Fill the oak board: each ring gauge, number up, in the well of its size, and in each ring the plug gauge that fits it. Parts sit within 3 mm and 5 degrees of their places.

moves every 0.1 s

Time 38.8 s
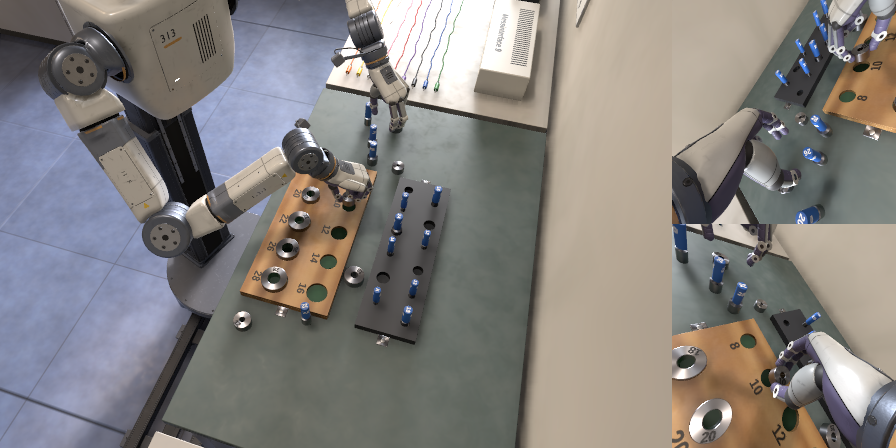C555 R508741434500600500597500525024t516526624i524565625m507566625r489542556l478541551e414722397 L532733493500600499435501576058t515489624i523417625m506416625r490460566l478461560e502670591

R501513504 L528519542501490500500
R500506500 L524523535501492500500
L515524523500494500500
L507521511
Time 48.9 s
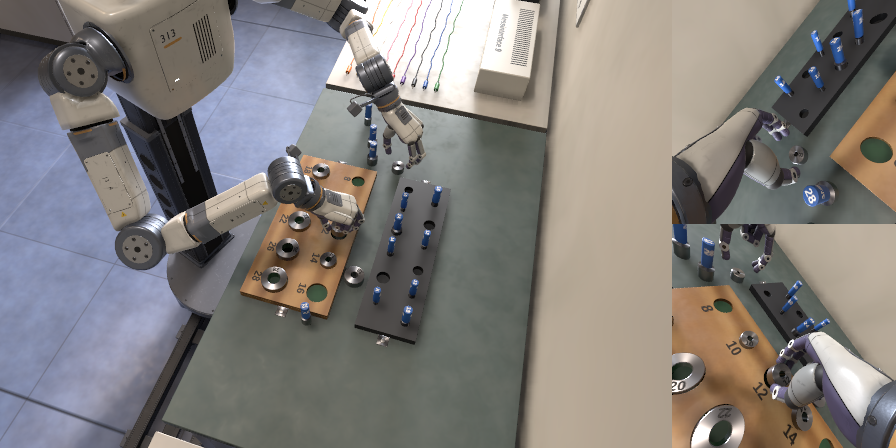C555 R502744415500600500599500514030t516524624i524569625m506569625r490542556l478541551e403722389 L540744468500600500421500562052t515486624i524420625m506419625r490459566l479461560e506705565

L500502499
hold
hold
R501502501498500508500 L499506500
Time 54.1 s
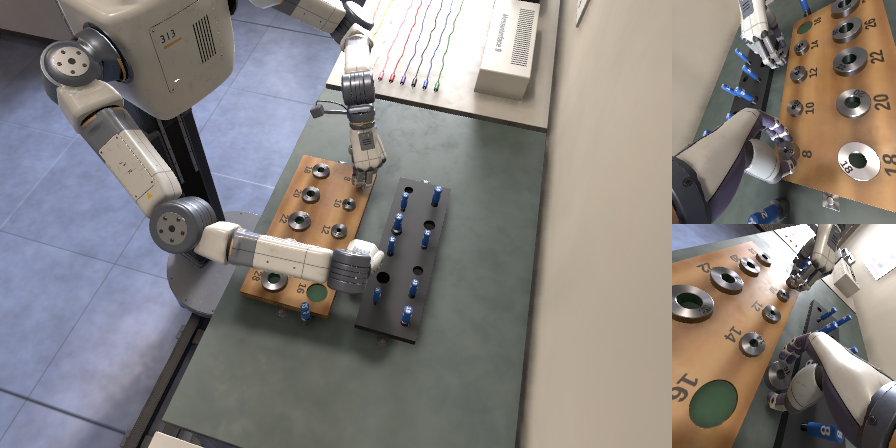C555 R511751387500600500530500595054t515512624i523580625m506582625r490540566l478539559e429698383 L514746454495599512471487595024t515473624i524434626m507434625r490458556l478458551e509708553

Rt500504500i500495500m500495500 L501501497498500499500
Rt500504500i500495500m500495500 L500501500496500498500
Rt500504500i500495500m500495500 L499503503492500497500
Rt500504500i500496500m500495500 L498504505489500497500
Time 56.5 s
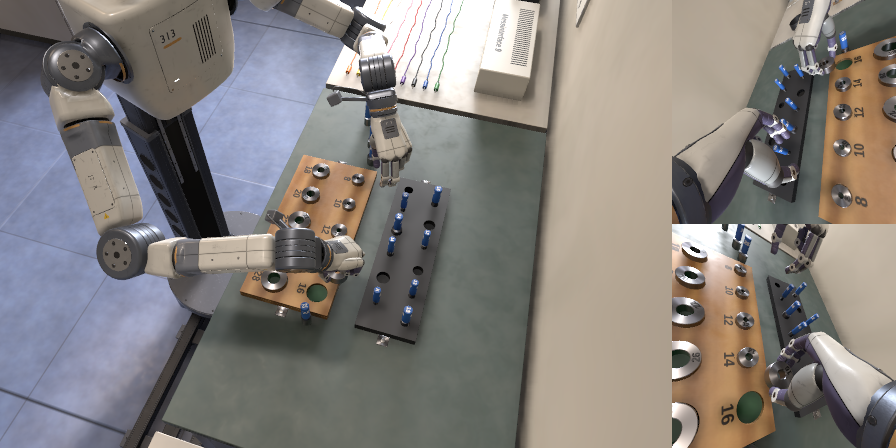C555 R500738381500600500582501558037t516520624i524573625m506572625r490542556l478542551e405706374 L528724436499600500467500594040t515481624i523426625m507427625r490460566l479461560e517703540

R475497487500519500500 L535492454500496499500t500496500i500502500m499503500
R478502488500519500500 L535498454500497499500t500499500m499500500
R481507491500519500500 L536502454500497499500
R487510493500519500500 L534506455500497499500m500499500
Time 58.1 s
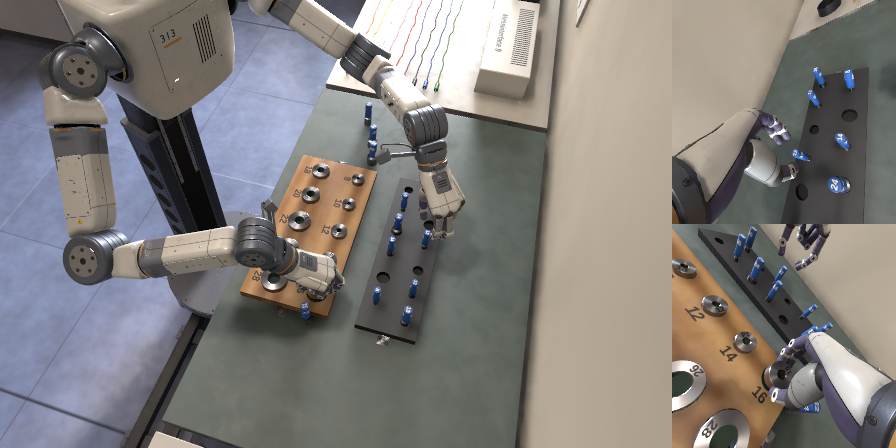C555 R490744376500600499600500504037t516520624i524573625m505572625r490543556l478542551e386713375 L551729405500600500459500591037t515479624i523427625m506427625r490460566l479461560e517697504

R500502499500500507500 L500509500
R500504499500500513500 L499518500t500496500i500504500m500504500
R501505500500500511500 L500522500t500495499i500503499m500502499
R501505500 L500519500t500496500i500504500m500504500
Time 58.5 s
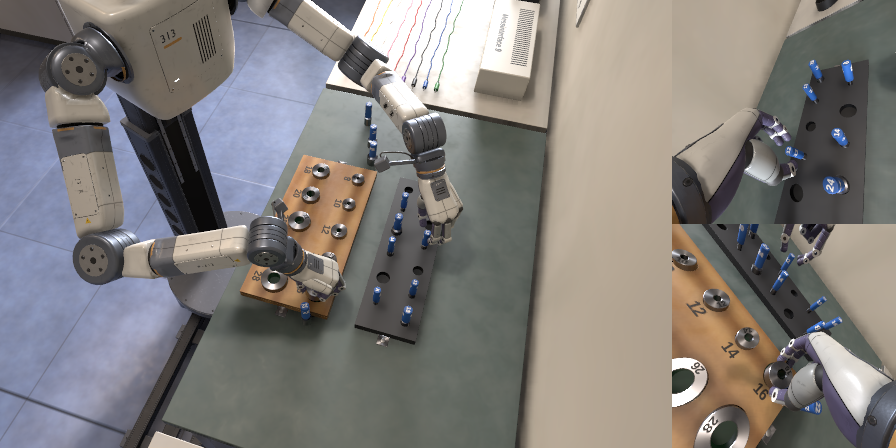C555 R490745375488599500599512504037t516520624i524573625m505572625r490543556l478542551e392712374 L551735405500600500459500591032t515477624i523430625m506430625r490460566l479461560e516700505

R502503500t501519496i498490498m501492498 L499515500t500496500i500504500m500505500
R504500500 L498510500m500504501
R503500501500500498500 L499505500t500497500i500505500m500505500
R501501500500500495500 Lt500497500i500505500m500505500
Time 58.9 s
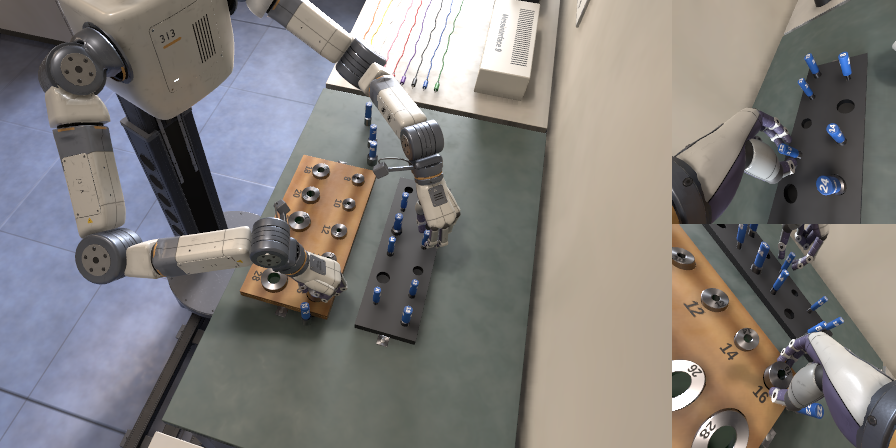C555 R491747376489599500599511504038t515519624i523572625m506572625r490543556l478542551e393712375 L551740405500600500459500591022t515473624i523435625m506435625r490460566l479461560e515701505

R497503500500500491500 Lt500497500i500505500m500505500
R495503500500500489500 L500500500t500496500i500505500m500505500
R496502500501500492500 Li500505500m500505500
Lt500496500i500505500m500505500
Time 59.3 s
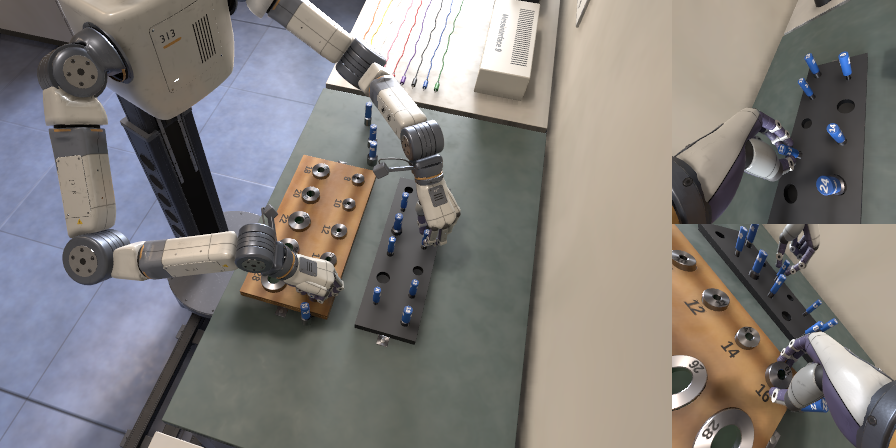C555 R490748375500600500600500504038t515519624i523572625m506572625r490543556l478542551e386714376 L551740405500600500459500591013t516469624i524441625m506441625r490460566l479461560e515701505

Lt499496500i500505500m500505500
Lm500505500
Lt500499500i500502500m500501500
R499501500t501510498i499495499m500496499 Lt501491497i499504498m500504497r500500499l500500499
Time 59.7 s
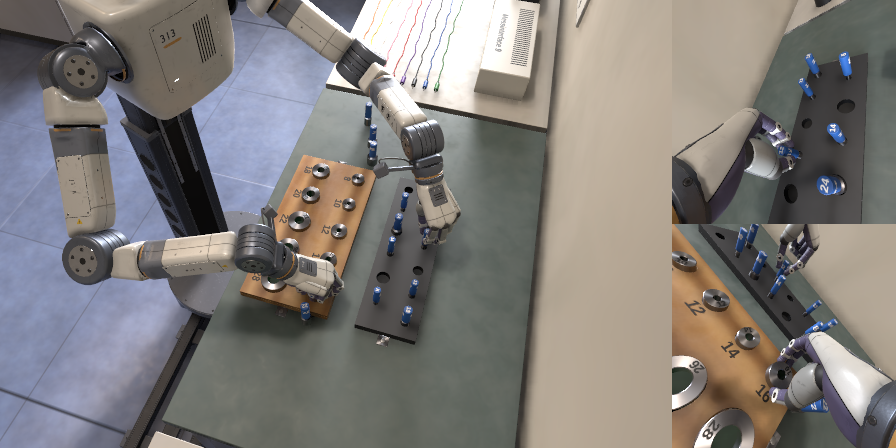C555 R490748376500600500600500504038t515519624i523572625m506572625r490543556l478542551e385714376 L551740405500600500459500591009t515468625i524444626m506444626r490460566l479461560e515701505

R500502500t500499500i500499500m500499500 Lt502483495i498507497m500506496r500500497l500500497
Rt500498500i500502500m500502500 Lt502479492i498510496m500509495
Rt500496500i500504500m500504500 Lt502481493r500500497l501500497
Rt500491500i500511500m500512500r500499502l500499501 L500494500t502481493i498511496m499510495r500500497l501499498
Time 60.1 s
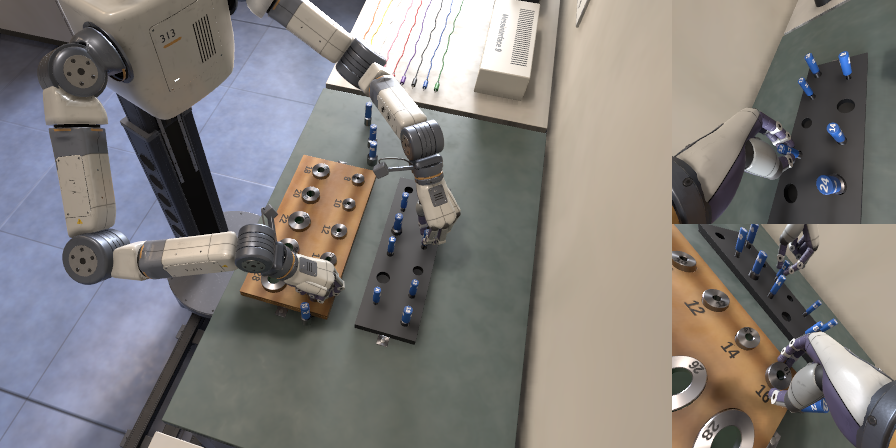C555 R490748376500600500600500504043t515517624i523575625m506575625r490543556l478542551e385714376 L551740406500600500459500591006t516465624i524444626m507444625r490460562l479461556e515701505

Rt500487500i500514500m500515500r500497503l500500503 L500484500l501499498
R499497500t500487499i500514499m500515499r500498506l500499504 L494471501500501500500r500500497l500500498
R499488500t500491499i500508499m500511499r500499504l501497504 L484462503500503500500e509489506
R499474498500501500500t500499500i500499500m500502500l501498505 L470459506499505500500r500499497l500500498e508492510
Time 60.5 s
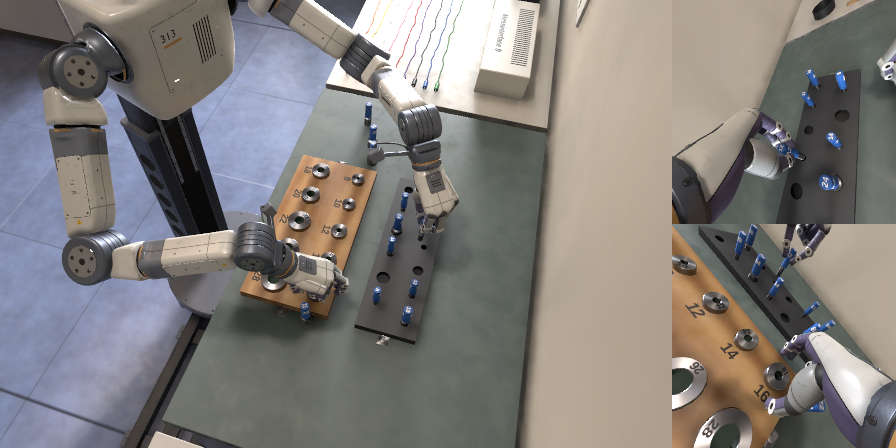C555 R490745375500600500600500504073t515503624i524590625m506592624r490540562l478539556e386714375 L547728406500600500462500592005t516465624i524444626m506445625r491460559l479460554e517699506

R499462496500503500500t500504501m500496501r500500502 L458467509499507500500e505498513
R496455489500507500500t500514501i500487501m500488501r500500504l500500503 L448476511499509500500
R492455480500512500500i500487500m500488500r500500504 L443487512500509500500m500509496r499499499l500499499
R490467472500516500500t500510500m500488500 L441496512500509501500
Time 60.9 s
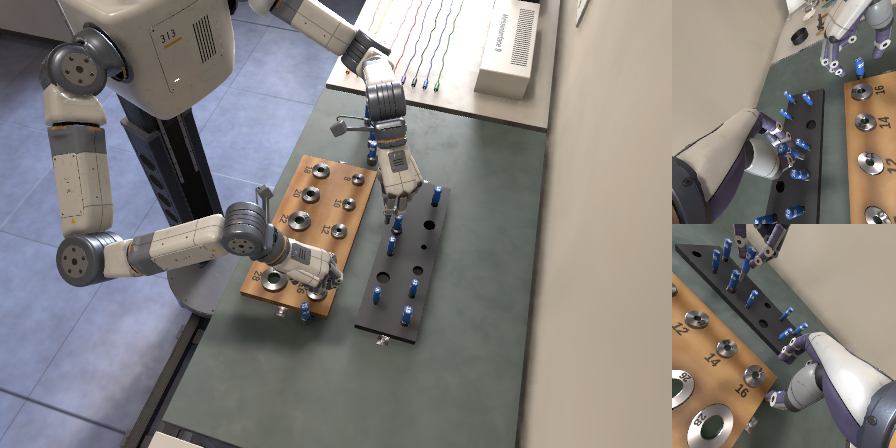C555 R488729371501600500600499494051t515514625i524579626m506581625r490540565l478539559e387709371 L529719410501600498471502596005t516465624i525444626m506445625r490459557l479460552e518700511

R489489469500517501500t500502500m500495500 L442504511500510501500
R491507475500514501500t500502500m500497500 L446513510500509500500r500499499l500499499
R495516487500508501500t500500499 L453521509499508500500
R499514496t500507499i500496500m500496499r500500499l501500499 L466525507499506501500
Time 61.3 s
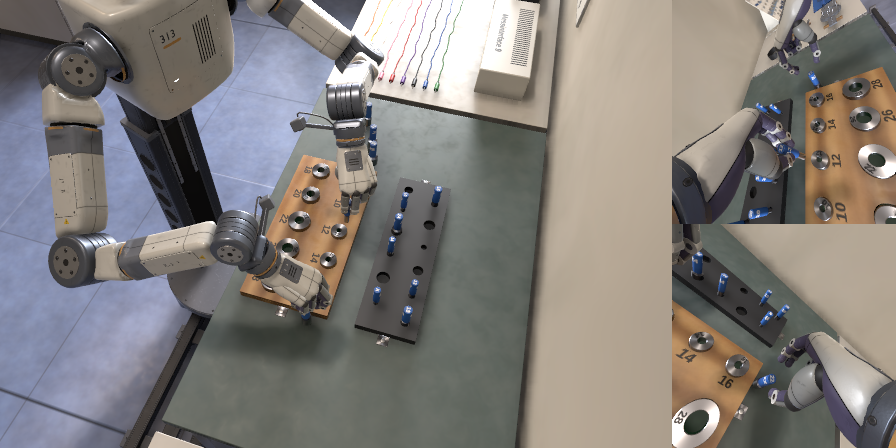C555 R485730361500600501597501475042t515517624i523575625m506575625r490540566l478539559e384708370 L505725414501600497485503599005t516465624i525444626m506445625r490458556l478458551e514706515

R500508500t500503500i500499500m500498500r500500499l501500500 L482524504
Rt500508499i500496499m500496499r500500498l501500499 L495517502
Rt500498500i500502500m500501500r500500501l500500501 L499509500
hold
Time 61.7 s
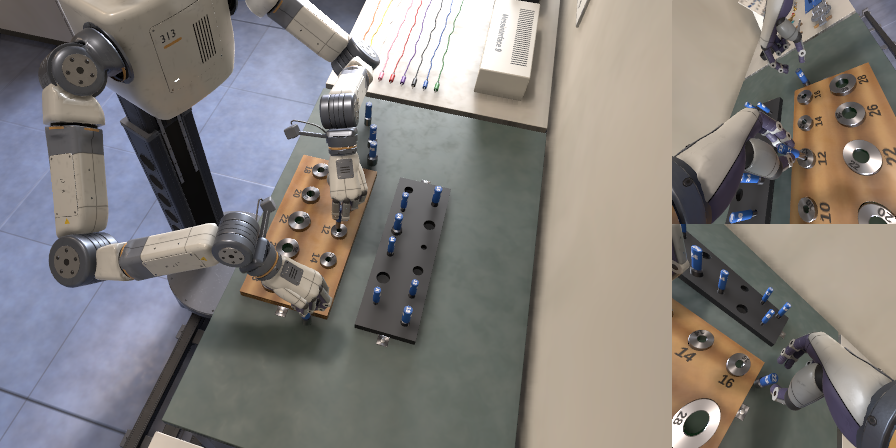C555 R485731361499600500597501475035t515522624i523573625m506572625r490540565l479539559e383709370 L502731415500600497486503599005t516465624i525444626m506445625r490458556l478458551e512710518

Rl500500501 L500500500
hold
hold
hold
R500509500 L500502499500500498500t502483494m499508496r500499499
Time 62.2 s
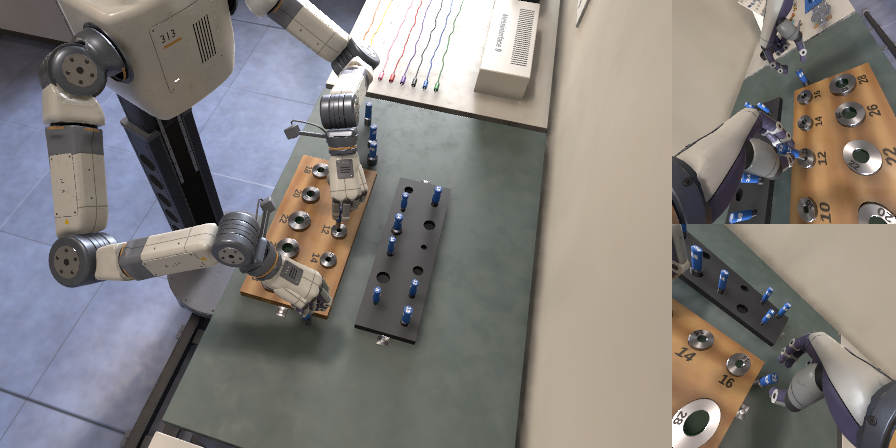C555 R485731361500600500597500475040t515519624i523574625m506574625r490540566l479539560e383709370 L502731415500600497486503599005t516465624i525444626m506445625r490458556l478458551e512710518

R500518500t500504500i500496500m500497500 L499504499499500496500t502484495
R500522500i500498500m500499500r500500499l500500499 L499506499t502485495i497510496m499507496
R501519500t500504500i500496500m500497500r500500499l501500500 L500506500t502486495
R500516500t500504500i500496500m500496500r499500500l501500500 L501507500m500506497
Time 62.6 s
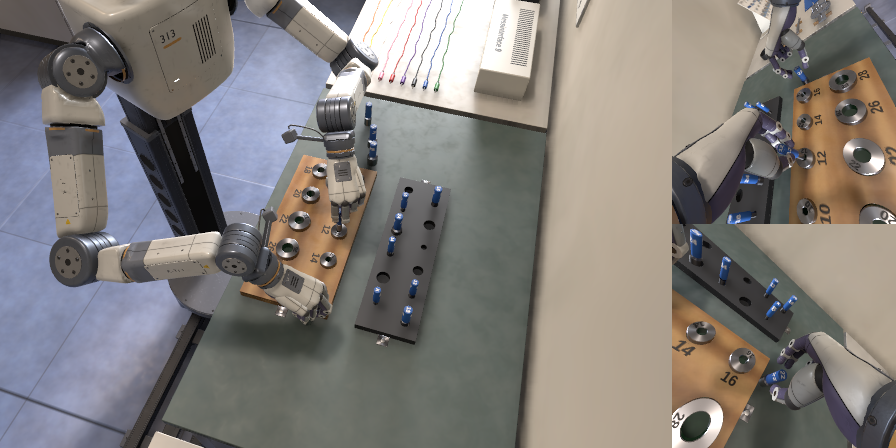C555 R485739361499600500597501475033t515523624i523571625m506571625r490540566l479539559e382711372 L502733415504600496486505599005t516465624i524444626m505446625r490457556l478458551e511711518

R500512500i500496500r500500501l500500501 L500508500
Rt500503500i500496500m500496500 Lt501486496
Rt500503500i500496500m500496500 L500506501
R501501500t500503500i500496500m500496500
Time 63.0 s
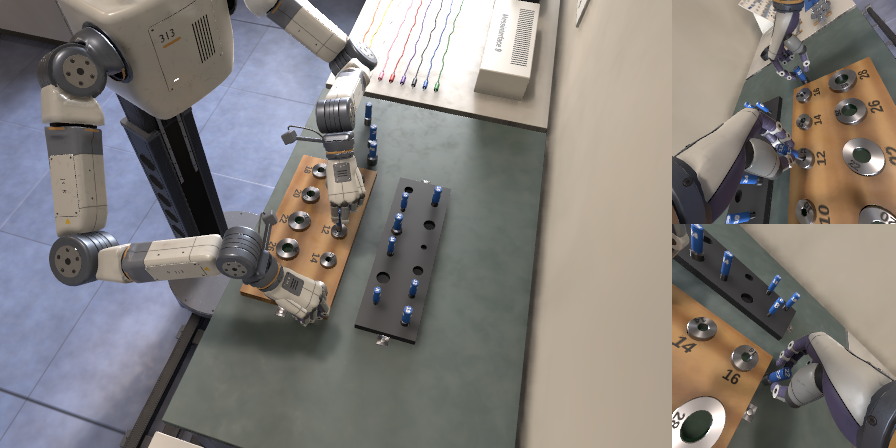C555 R485741361500600500597500475024t515527624i523565625m506566625r490540567l479539560e382712373 L502734415504600495486505599005t516466624i524445625m506446625r490457556l478458551e511711519

Rt500503500i500496500m500496500l500500499
Rt500503500i500496500m500496500 Li498509496m500504498
Rt500503500i500496500m500496500
Rt499504500i500495500m500496500
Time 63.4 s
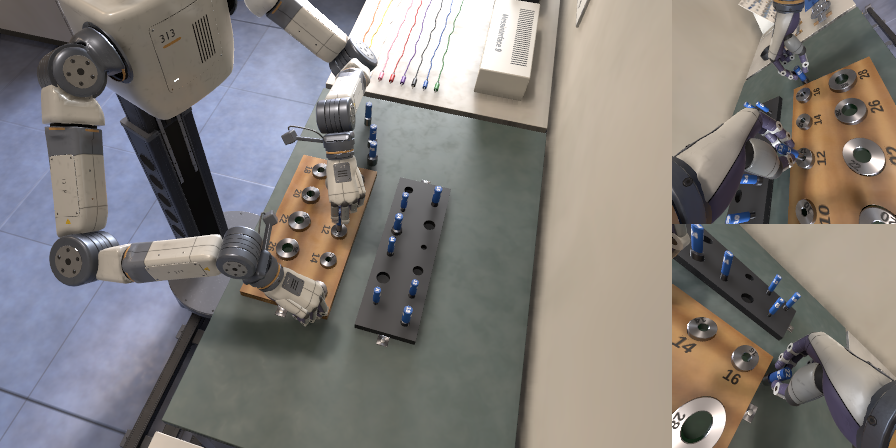C555 R485741361500600500597500475016t516530624i523561625m506561625r490540567l478539559e382712373 L502734415504600495486505599005t516466624i524445625m506446624r490457556l478458551e511711519

R502500499i500495500m500496500
Rt500504500i500495500m500501500
Rt500499500i500495500m500501500
Rt500505499i500498499m500498499r500500499
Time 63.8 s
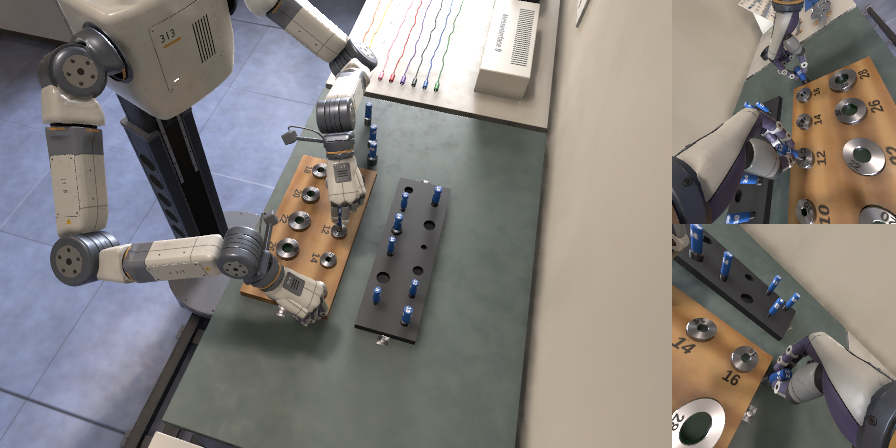C555 R485741361500600500597500475013t515530625i524556626m506561625r490540567l478539559e382712373 L502734415504600495486505599005t516466624i525445625m506446624r490457556l478458551e511711519

Rt501510497i499497498m500495498r500500497l501501498
Rt501508498i499499499m500496499
Rt501509498i499497499m500496499r500500497l501501497 L501503500
Rt501509497m499495498r500500497 L501499500
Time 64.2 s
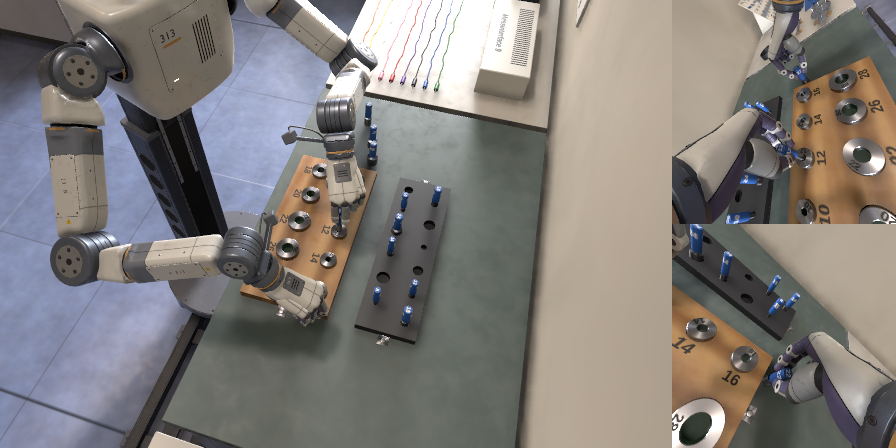C555 R485741361500600500597500475011t515533624i524557625m507560625r490540563l479540557e382712373 L502734415504600495486505599005t516466624i525445625m506446625r490457556l478458551e511711519

Ri499496498r500500497l500500498 L500495500
Rr500500497l500500498 L500491500
Rr500500497l500500498 L500491500
L500495500
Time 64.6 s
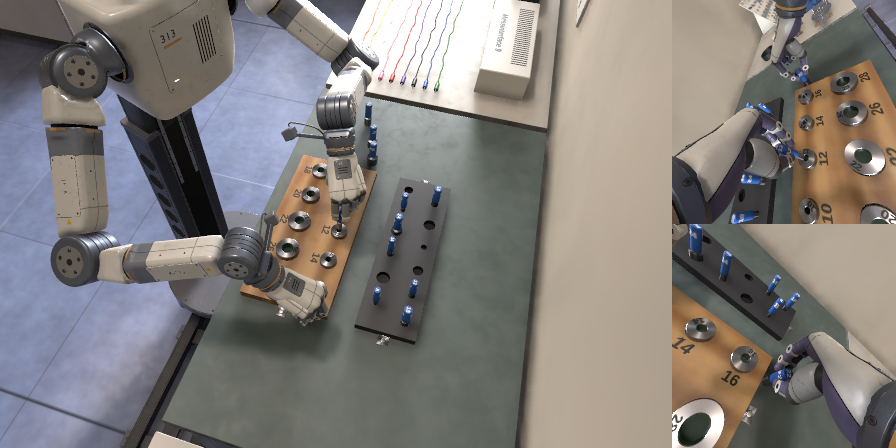C555 R485741361500600500597501475010t515533624i523557625m506560625r490540560l479540554e382712373 L502731415504600496486505599005t516465624i525445625m506446625r490457556l478458551e512710518

Rr500501497l500501498
hold
hold
Rr499501499l500501498 L500503500501500501500
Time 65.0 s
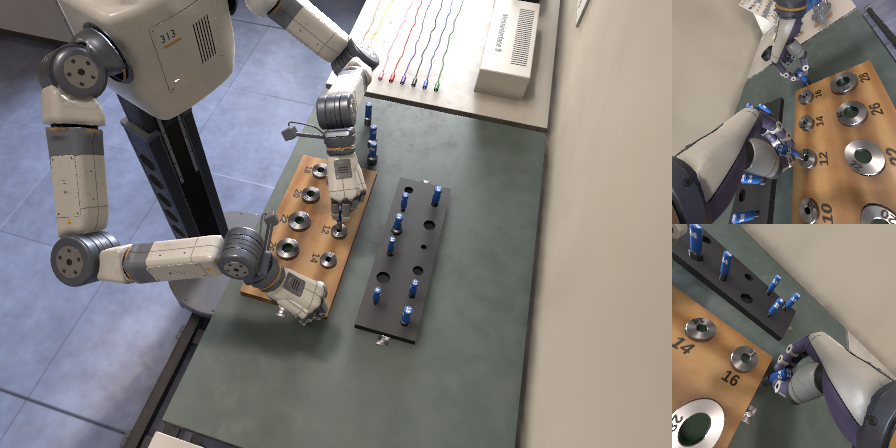C555 R485741361500600500597501475010t515533624i523557625m506560625r490541557l478541552e382712373 L502731415504600496486505599005t516465624i525445625m506446625r490457556l478458551e512710518

L499505499502500502500
L499506499
Rt500508498r500501499 L499506500
L500508500
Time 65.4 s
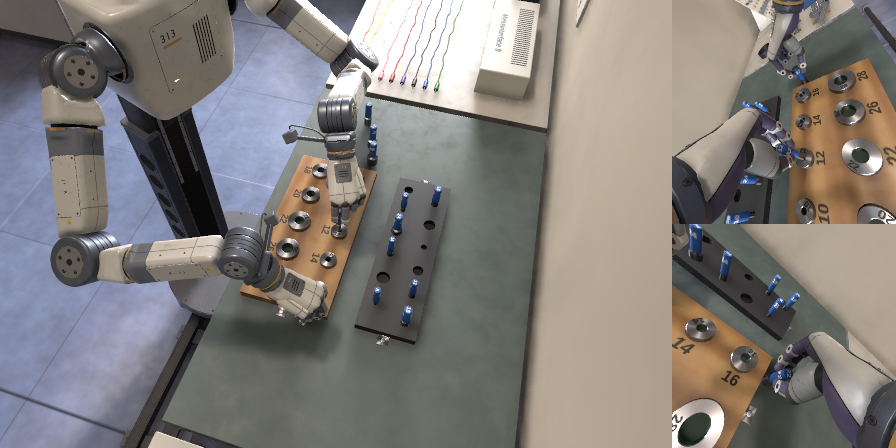C555 R485741361500600500597501475010t515533624i523557625m506560625r490542556l478542551e382712373 L502733415502600498486503599005t516465624i525445625m506446625r490457556l478458551e511711517

L500508500
L500505500
hold
hold
hold
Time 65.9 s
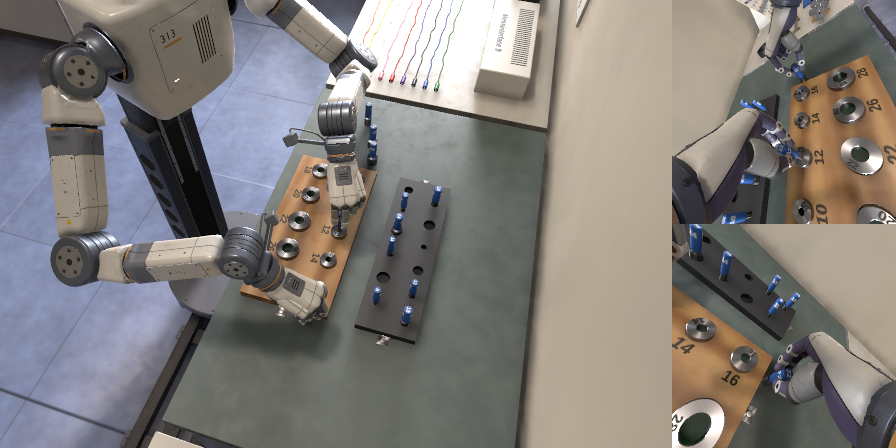C555 R485741361500600500597501475010t515533624i523557625m506560625r490542556l478542551e382712373 L502735415502600498486503599005t516466624i525445625m506446625r490457556l478458551e511712518

L500504500t501486495m501504499
L500507500t501489496i498507497m500503499
L500508500t500496499i499502499m500501499
R500499500 L500506500t500501500i500499500m499499499
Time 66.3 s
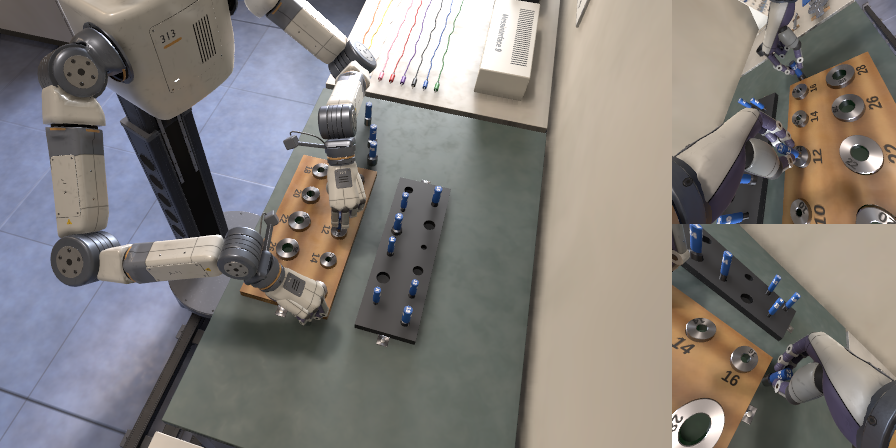C555 R485741361499600500597501475010t515533624i523557625m506560625r490542556l478542551e382712373 L502738415502600498486503599007t515466624i525444625m506445625r490457556l478458551e510712518

R500491500 Lt500503500i500497500m500497500
R500481502 L500501500t500505500i500496500m500495500
R499470511500498499500 Lt500513500i501488500m500486500r500502504l501502502
R497466524500495499500 L500498501t500510500i499487500m500487500r500501503l501503503
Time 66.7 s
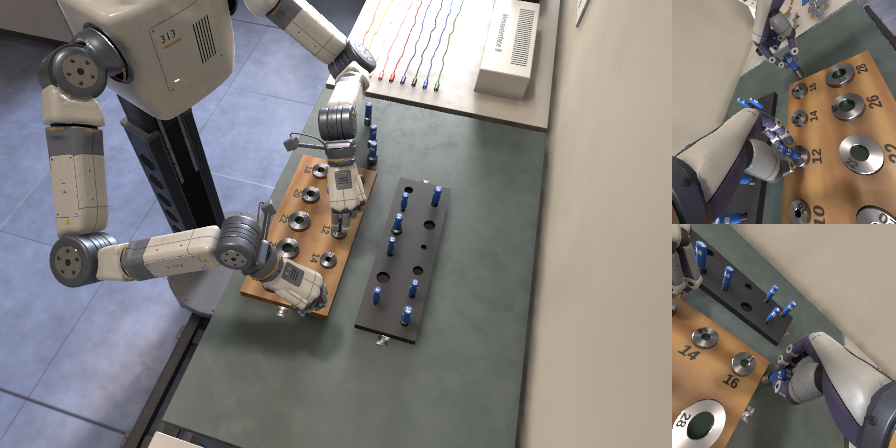C555 R485735363500600500597500476010t515533624i523557625m506560625r490542556l478542551e383710372 L502738415502600498486503599019t515472624i525438625m506438625r490458556l478459551e510713519

R496470538500491499500t500511497i499496499m500494498r500501500 L500491501t500506500i499491500r500502507l500501504
R495479548500489500500t500512496m500493497 L501483501r500501504l500501503
R494487553500488500500t500512496i499495498 L506473502500499501500t500499500m501499500
R494492555500488500500m500492497 L513467505500497501500t500501500i500498500m501498500r500500502l500500502
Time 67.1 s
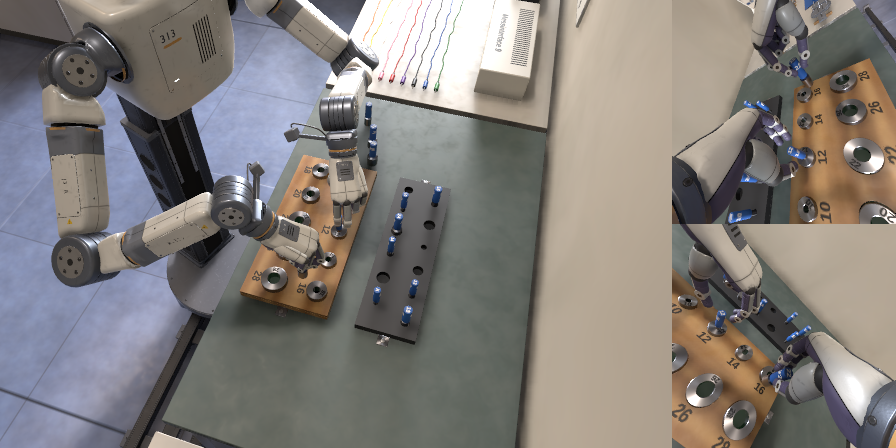C555 R483725383501600500600499492010t515534624i523556625m506560625r490543556l478542551e384710372 L503730415501600497485503599033t515478624i524429625m506429625r490460562l478461556e511710518

R494496556500487499500 L527470512500494500500l500500502
R494499556500487499500 L539480517501492500500r500500502
R494501555501488500500 L546489520501491501500r500500502l501500502e512486520
R495504556501488500500 L548495521501490501500r500500502
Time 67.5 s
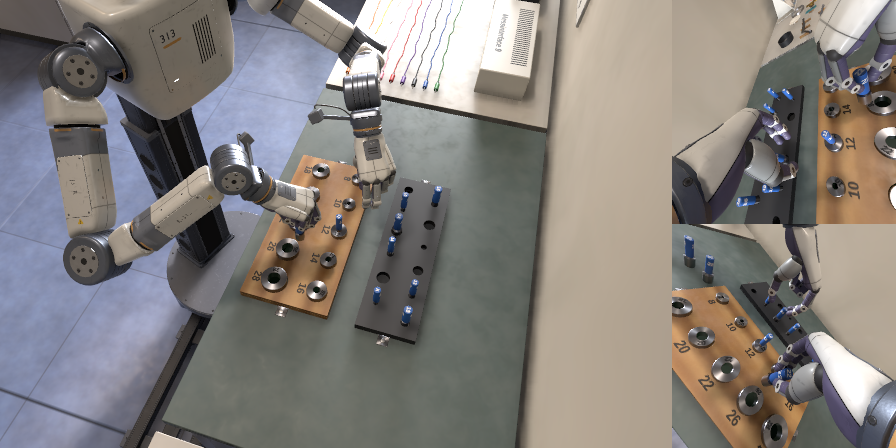C555 R480724403502600500600498508009t515533624i523556625m506560625r490543556l478542551e387714375 L516723421501600498476502597036t515479624i524427625m507427625r490460564l478461558e516705523

R495507550501489500500 L548500521501490501500l500500502
R495510542500490499500 L546504520501490501500l500500501
R497513527500493499500 L541508518501491500500
R498515514 L534512515501493500500
